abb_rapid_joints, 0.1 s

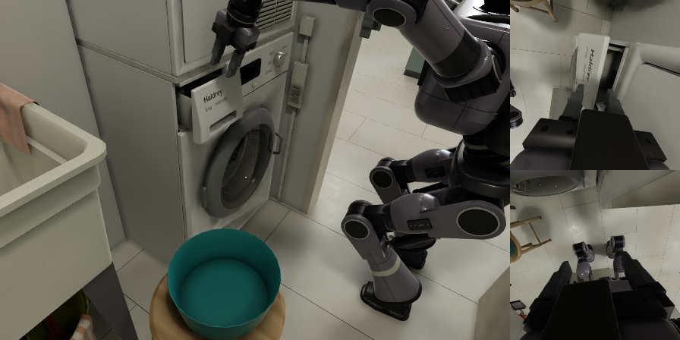R joints 105 7 -70 94 -72 109 -87, 341 0 938, 0 0 -100, 0 -100 0, 94. L joints -40 136 27 73 127 -61 97, 562 432 889, 34 0 -94, 94 0 34, 41. Torso joints 178. Camera 80 1076 1218, 38 -68 -63, -83 -55 8
T_ROB_R: MoveAbsJ [105.5,7.2,-70.4,94.1,-72.1,109.5,-87.3], vmax, fine, tool0;
T_ROB_R: g_MoveTo 94.0;
T_ROB_L: MoveAbsJ [-39.5,136.4,26.7,73.3,127.1,-61.4,97.3], vmax, fine, tool0;
T_ROB_L: g_MoveTo 41.0;
Set_torso [178.2];

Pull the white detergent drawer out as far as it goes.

T_ROB_L: MoveAbsJ [-40.2,136.4,26.7,73.3,127.0,-60.7,97.4], vmax, fine, tool0;
